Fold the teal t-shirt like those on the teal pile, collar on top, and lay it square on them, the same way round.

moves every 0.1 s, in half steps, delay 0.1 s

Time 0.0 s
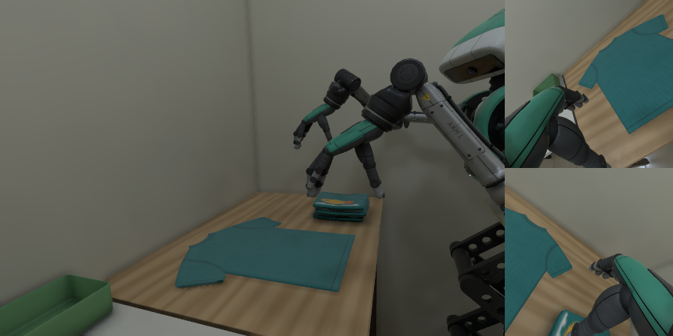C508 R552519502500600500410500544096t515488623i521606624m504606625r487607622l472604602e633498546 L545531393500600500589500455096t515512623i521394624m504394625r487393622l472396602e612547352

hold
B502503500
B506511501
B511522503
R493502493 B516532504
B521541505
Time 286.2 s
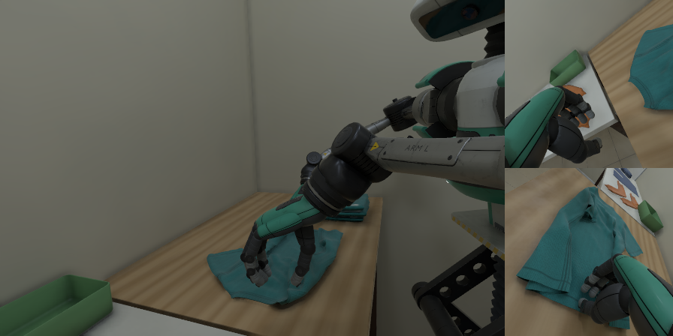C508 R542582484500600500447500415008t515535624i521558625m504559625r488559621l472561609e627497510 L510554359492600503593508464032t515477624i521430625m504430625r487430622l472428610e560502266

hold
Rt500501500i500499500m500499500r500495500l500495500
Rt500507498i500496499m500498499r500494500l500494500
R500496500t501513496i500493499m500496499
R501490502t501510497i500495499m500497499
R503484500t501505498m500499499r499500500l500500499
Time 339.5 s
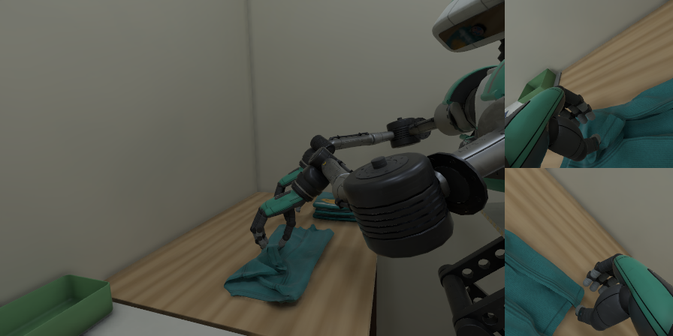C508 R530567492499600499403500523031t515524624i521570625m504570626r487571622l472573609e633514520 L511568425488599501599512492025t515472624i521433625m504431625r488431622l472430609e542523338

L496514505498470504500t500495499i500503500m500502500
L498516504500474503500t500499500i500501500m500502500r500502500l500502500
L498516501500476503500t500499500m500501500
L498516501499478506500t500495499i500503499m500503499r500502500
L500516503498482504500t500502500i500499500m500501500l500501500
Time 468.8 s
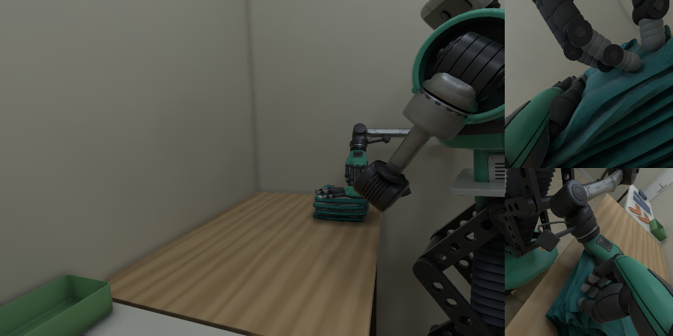C508 R602563537500600500462500408008t515535625i521559625m504558625r487559621l473561609e687515537 L577581519452584524575554463028t551395574i527356597m505347602r483355597l460380588e575538426

R503502508
R503502508
R503502508
R503502508
R503502508
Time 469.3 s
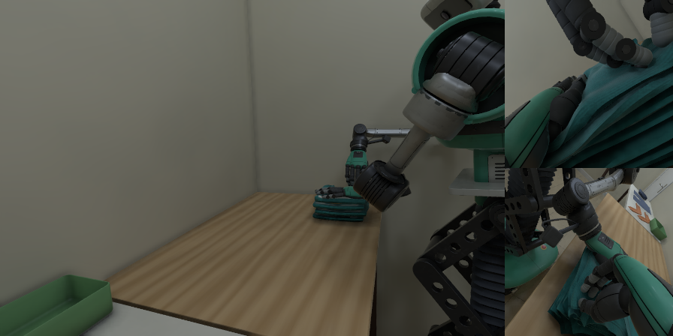C508 R603563539500600500462500408008t515535625i521559625m504558625r487559621l473561609e688514537 L577581519452584524575554463028t551395574i527356597m505347602r483355597l460380588e575538426

R503502508
R503502508
R503502508
R503502508
R502502506
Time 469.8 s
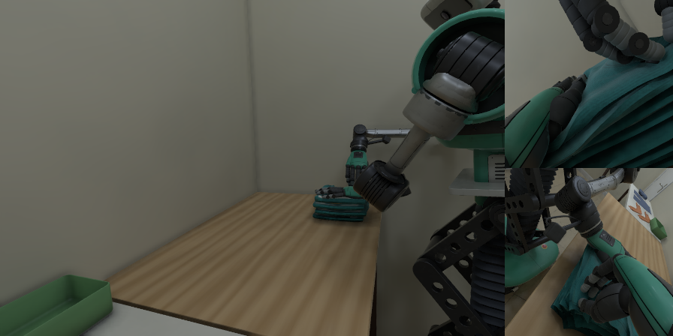C508 R604564541500600500462500408008t515535625i521559625m504558626r487559621l473561609e688514537 L577581519452584524575554463028t551395574i527356597m505347602r483355597l460380588e575538426

R502502506
R503502508
R503502508
R502502506
hold
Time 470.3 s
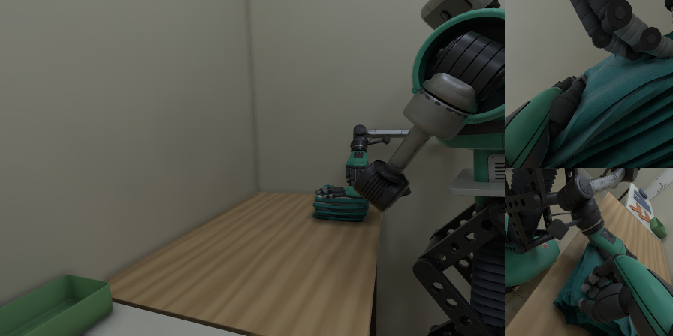C508 R605564542500600500462500408008t515535625i521559625m504559626r487559621l473561609e688514537 L577581519452584524575554463028t551395574i527356597m505347602r483355597l460380588e575538426

hold
hold
R501496502 L500498500
R501492502i499499500 L501494502
R498490501m500500499 L501492502
R498490501 L500490500
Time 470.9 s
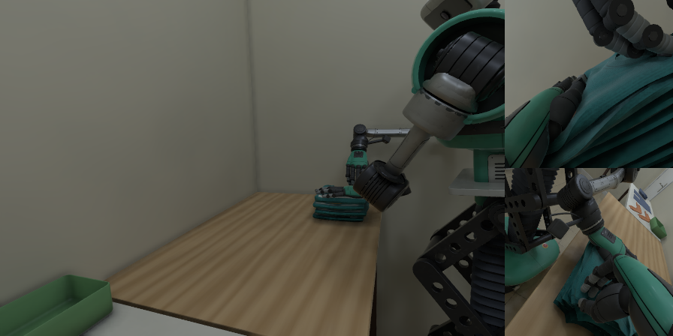C508 R605563543500600500462500408008t515535625i521558626m504558625r487559621l473561609e688514538 L577580519452584524575554463029t551395574i527356597m505347602r483355597l460379588e575538426

R500490500 L498488501l500498497
R499488498i501500500m500500501 L498486501
R497486500 L500484500t503500500
R498486501 L502482499t504501500
R498486501 L499482498
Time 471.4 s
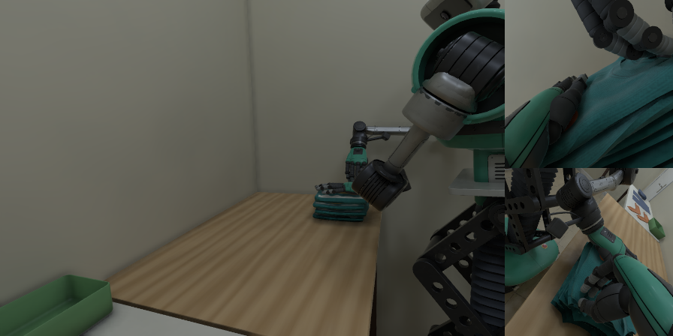C508 R604560543500600500462500408008t515535625i521558626m504558626r487559621l473561609e688513538 L577576519451584524575554463029t554395574i527356597m505347602r483355597l461380588e574537426

R497486500 L498482497
R496484501 L498480497
R496482501t500498500i500503500m500502500r500502500l500502500 L496478495499502498500
R495482504r500503500 L495476494
R494482505 L493474490499502498500
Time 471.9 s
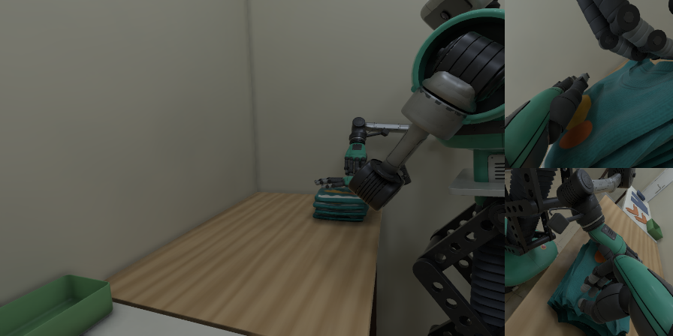C508 R603556543500600500462500408011t515534625i521560625m504560626r487560621l473563609e686512539 L576571518452584524575554462030t555396574i527356597m505347602r483355597l461380588e571537425

R491482504t500497500i500503500m500504500r500504500l500503500 L492472489499502498500
R491480504t500498500i500502500m500502500r500502500l500502500 L491472487498502497500e477492492
R489478505t500495500i500505500m500505500r500504500l500505500 L489472485498502497500
R487478507t500498500i500502500m500501500r500501500l500502500 L488470484498502497500
R485478506t500494500i500505500m500505500r500505500l500505500 L487470482498502497500
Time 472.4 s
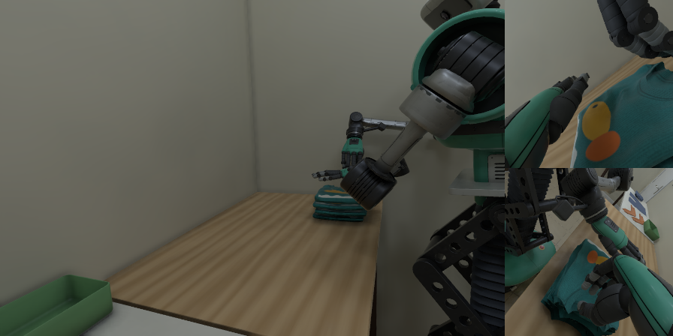C508 R600550545500600500462500407020t515529625i521565625m504564626r487565621l472567610e683512540 L574563514455586524576551459030t555396574i527356597m505347602r483355597l461379588e565535422

R485478506t500498500i500501500m500501500r500502500l500501500 L486470481499502498500
R483478507t500494500i500506500m500506500r500506500l500506500 L484472477499502498500
R483478507500502500500t500499500i500501500m500502500r500501500l500501500 L482472476498504497500
R483476507t500494500i500506500m500507500r500506500l500506500 L480474475496504495500
R481476509t500499500i500501500m500501500r500501500l500501500 L478474474496504495500
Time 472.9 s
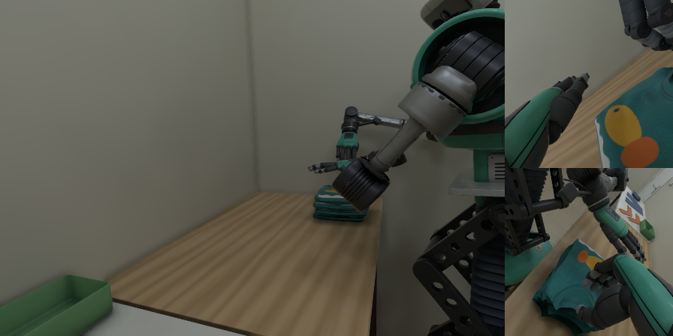C508 R596544547500600500461500408029t515525625i521569626m504569626r487570621l472572610e677511541 L569555508458588523576548456030t555396574i527356597m505347602r483355597l461379588e559534416

R481476509t500493500i500506500m500506500r500506500l500507500 L477476472495506494500e467486472
R481478509t500499500i500501500m500501500r500501500l500501500 L476478473495506494500
R481478509t500493500i500506500m500506500r500506500l500506500 L473478473495506494500
R481478509t500499500i500501500m500501500r501501500l500501499 L474480472495506494500
R481478509t500494500i500506500m500506500r501506500l500506499 L474480472496506495500
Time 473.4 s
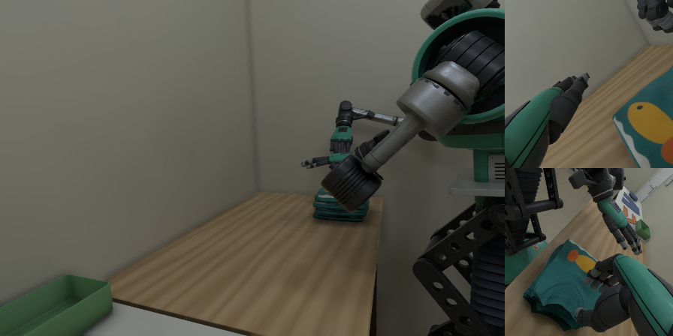C508 R591538550500600500461500408042t515518625i521575626m504576626r487576622l472578610e670509542 L563549501465591522576541449030t555396574i527356597m505347602r483355597l461379588e551531407

R482480506t500499500i500501500m500501500r500501500l500501500 L474482472495506496500
R483480507t501494500i500506500m500506500r500506500l500506500 L474484472496506495500
R483480507t501499500i500501500m500501500r500501500l500501500 L476486473496504495500l500501501
R482480506t500494500i500506500m500506500r500506500l501504500 L477488472495504494500l499498497
R482480506t500499500i500501500m500501500r500501500l500501500 L477488472495506494500e479482464
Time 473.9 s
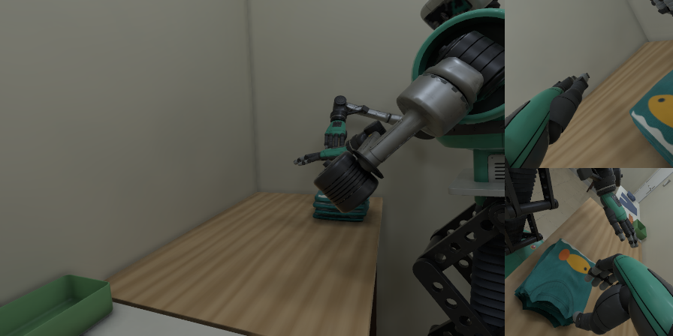C508 R586533552500600500461500408051t515514625i521580626m504580626r488580622l472583609e664507543 L556545493471593520575535444030t555396574i527356597m505347602r483355597l461381590e546528398

R485482506t500493500i500507500m500506500r500507500l500507500 L477488472496506495500e479480464
R485484506t500498500i500502500m500501500r500502500l500502500 L476488473496504495500e484482465
R486484508t500493500i499507500m500507500r500507500l501503500 L477488475496504495500e487484465
R487484507t500498500i499502500m500502500r500502500l500501500 L480490475498504497500l500498497e488484467
R488486504t500493500i500507500m500507500r500507500l500504499e485484503 L481492477498504497500e489484468
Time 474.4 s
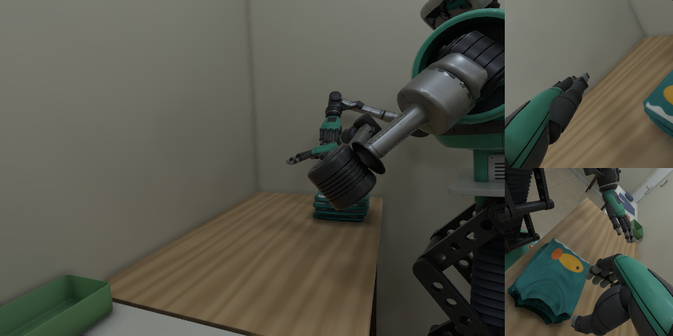C508 R582528553500600500461500408065t515507625i521587626m504587626r488588622l473588609e658505543 L551543486476595519574530439030t555396574i527356597m505347602r483355597l460379588e541523388

R488486504t500497500i500503500m500503500r500503500l500504499e488482504 L480492480498504497500
R489486505t500492500i500508500m500508500r500508500l500507497e487484502 L483492480498504497500
R491490504t500496500i500503500m500504500r500503500l500505498e486490501 L483494480498502497500
R491490504t500492500i500507500m500508500r500508500l500507497e486492501 L484494482498502497500
R491492504t500489499i500507500m500511500r500509500l500509496e488494501 L488494484498502497500
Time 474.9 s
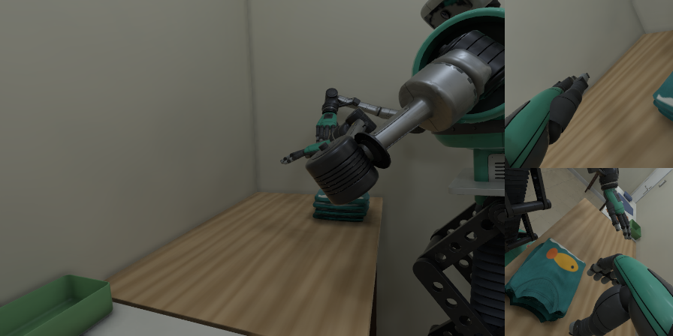C508 R579525555500600500461500408080t515499625i521595626m504595626r487595622l472596607e655501543 L546541481479596517572527437030t555396574i527356597m505347602r483355597l461380588e539518380

R494494502t500489498i500508499m500512499l499509495
Ri500507498r500507500 L498498497
Rr500505500
hold
Rr500501500
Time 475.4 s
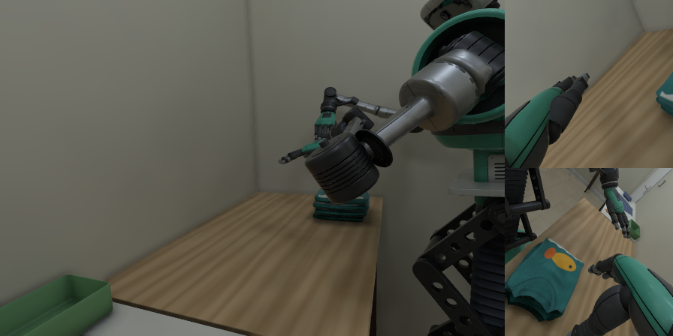C508 R578524555500600500461500408096t515488623i521601626m504607625r487607622l472602604e654501544 L545540479480597517572526436030t555396574i527356597m505347602r483355597l461380588e539518378

hold
hold
L497500500
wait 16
Ll500501500
hold
Ll499498497
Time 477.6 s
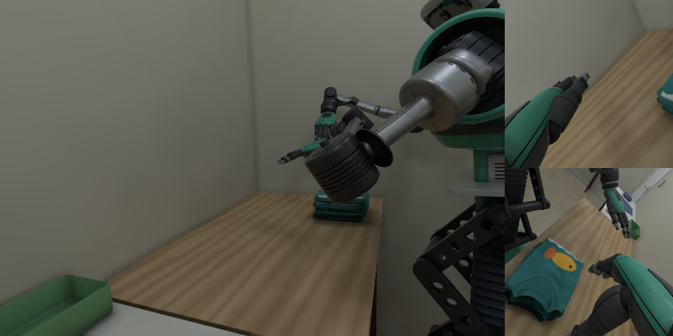C508 R578525555500600500461500408096t515488623i521601626m504607625r487607622l472602603e654501544 L545540479480597517573526436030t555396574i527356597m505347602r483355597l461380589e539518378

Ll499496495
hold
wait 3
Rl500502499
hold
hold
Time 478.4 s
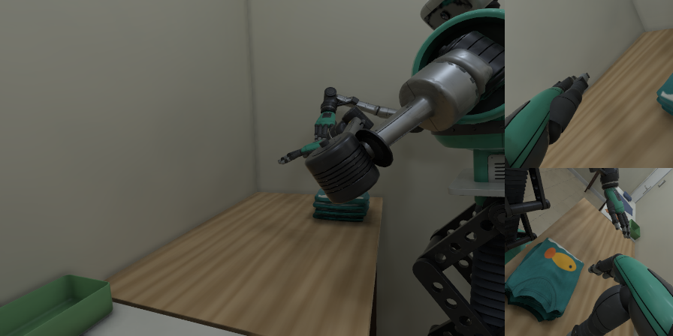C508 R578525555500600500461500408096t515488623i521601626m504607625r487607622l472603603e654501544 L545540479480597517573526436030t555396574i527356597m505347602r483355597l460380588e539518378

hold
hold
hold
hold
hold
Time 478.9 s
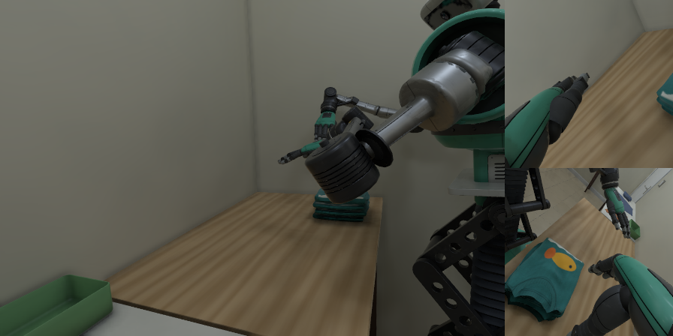C508 R578525555500600500461500408096t515488623i521602626m504607625r487607622l472604602e654501544 L545540479480597517573526436030t555396574i527356597m505347602r483355597l460380588e539518378

hold
hold
hold
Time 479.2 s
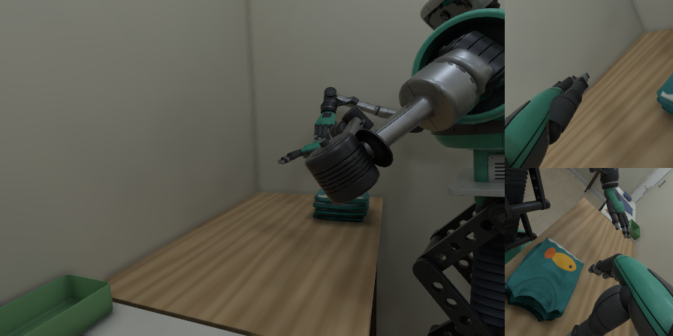C508 R578525555500600500461500408096t515488623i521602626m504607625r487607622l472604602e654501544 L545540479480597517573526436030t555396574i527356597m505347602r483355597l460379588e539518378

hold
hold
hold
hold
hold
hold
hold
hold
hold
hold
hold
Ll500501501
Ll500498497
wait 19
Ll500501501
Ll499498497
done
